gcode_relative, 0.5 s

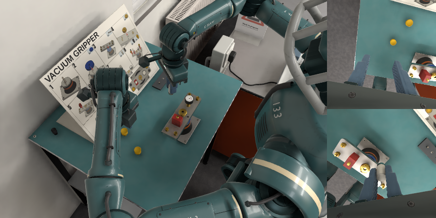R 434 18 181, 0 0 -100, 87 -50 0, 16. L 434 251 221, 0 0 -100, 9 -100 0, 44. Base. Camera 121 498 892, 33 -46 -82, -81 -59 1

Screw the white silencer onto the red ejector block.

T1 G91 G1 X-54.0 Y44.1 Z-10.4 A0.2 B0.0 C15.0 S10.8
